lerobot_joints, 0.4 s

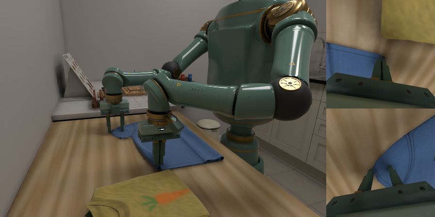R joints 54 -14 -18 44 147 113 72, 572 -52 14, 0 0 -100, -100 -5 0, 42. L joints 48 42 -55 97 92 -112 -7, 466 255 29, 1 0 -100, 100 5 1, 2. Torso joints 341. Base. Camera 601 772 347, -26 -92 -29, -96 27 2
{"right_j1.pos": 54.2, "right_j2.pos": -13.6, "right_j3.pos": -18.0, "right_j4.pos": 44.0, "right_j5.pos": 147.1, "right_j6.pos": 113.4, "right_j7.pos": 71.8, "right_grip.pos": 38, "left_j1.pos": 47.9, "left_j2.pos": 42.2, "left_j3.pos": -55.1, "left_j4.pos": 96.9, "left_j5.pos": 91.9, "left_j6.pos": -111.6, "left_j7.pos": -7.4, "left_grip.pos": 2, "t1.pos": 340.9, "forward.pos": 0.0, "left.pos": 0.0, "turn_left.pos": 0.0}

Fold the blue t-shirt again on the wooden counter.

{"right_j1.pos": 53.0, "right_j2.pos": -13.4, "right_j3.pos": -18.4, "right_j4.pos": 45.7, "right_j5.pos": 146.7, "right_j6.pos": 114.1, "right_j7.pos": 71.7, "right_grip.pos": 29, "left_j1.pos": 47.9, "left_j2.pos": 42.2, "left_j3.pos": -55.1, "left_j4.pos": 96.9, "left_j5.pos": 91.9, "left_j6.pos": -111.6, "left_j7.pos": -7.4, "left_grip.pos": 0, "t1.pos": 340.7, "forward.pos": 0.0, "left.pos": 0.0, "turn_left.pos": 0.0}
